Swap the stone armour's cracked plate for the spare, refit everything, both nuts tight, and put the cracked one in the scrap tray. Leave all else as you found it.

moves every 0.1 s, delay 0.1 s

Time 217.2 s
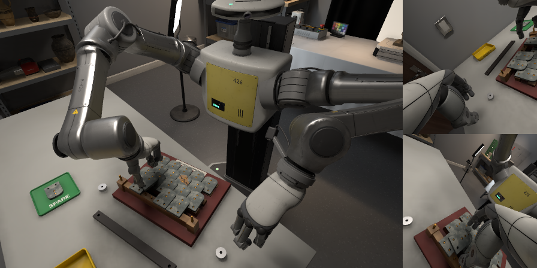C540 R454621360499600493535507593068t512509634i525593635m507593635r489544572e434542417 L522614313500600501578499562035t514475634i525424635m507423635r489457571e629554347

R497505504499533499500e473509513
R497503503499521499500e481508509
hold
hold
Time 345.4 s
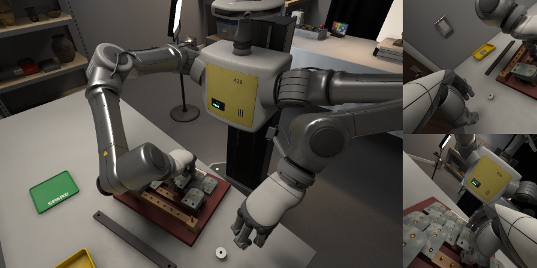C540 R478632363505600509552490585052t513517634i526585635m507585635r489545562e432563407 L522614313500600501578499562035t514475634i525424635m507423635r489457571e629554347

Rt499508499
Rt499508499
Rt499508499
Rt499508499
Rt499508499
Rt499508499
Rt499508499
Rt499508499
Rt499508499
R500500501t499508499
R500501501t499508499
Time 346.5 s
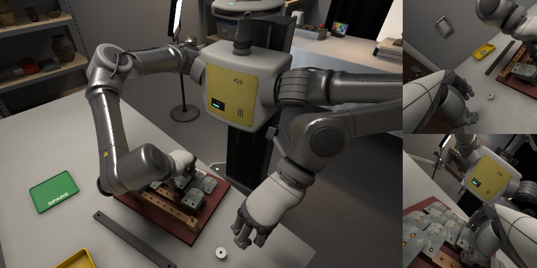C540 R478633363505600509552490585052t513517634i526585635m507585635r489545562e432564407 L522614313500600501578499562035t514475634i525424635m507423635r489457571e629554347

R500502501t499508499
Rt499508499
R500501502t499508499
R500502502t499508499
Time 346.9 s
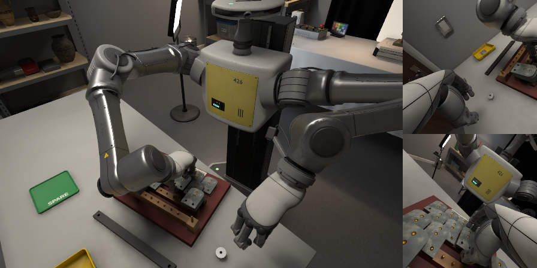C540 R478634363505600509552490585052t513517634i526585635m507585635r489545562e432564407 L522614313500600501578499562035t514475634i525424635m507423635r489457571e629554347

R500503502t499508499
R500503501t499508499
R500502501t499508499
R500502502t499508499
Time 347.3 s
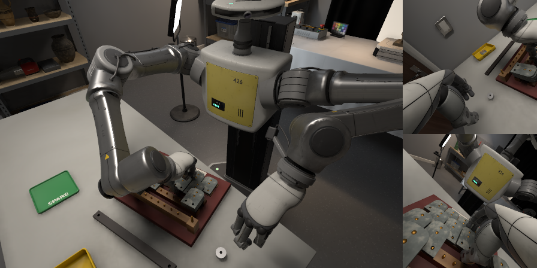C540 R478635363505600509552490585052t513517634i526585635m507585635r489545562e432565407 L522614313500600501578499562035t514475634i525424635m507423635r489457571e629554347

Rt499508499
R499501502t499508499m499496500
Rt499508499
Rt499508499
Rt499508499
Rt499508499
Rt499508499
Rt499508499
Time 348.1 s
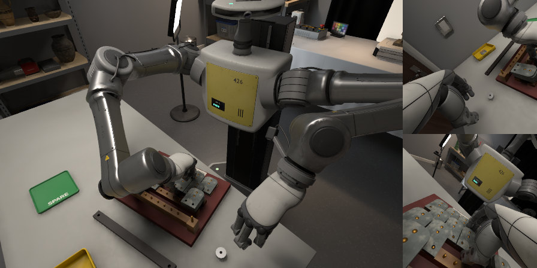C540 R478636363505600509552490585054t513515634i526586635m506585635r489545562e432565407 L522614313500600501578499562035t514475634i525424635m507423635r489457571e629554347

Rt499508499
Rt499508499
Rt499504500i500498500m500498500
Rt500500501i500499500m500499500
Rt500499500i500501500m500501500
hold
Rt500500499i500502500m500502500
Rt500499500i500502500m500502500
Rm500503501
Rt500498500
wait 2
R500490501t500498500m500503501
R500480501499501499500t500497500
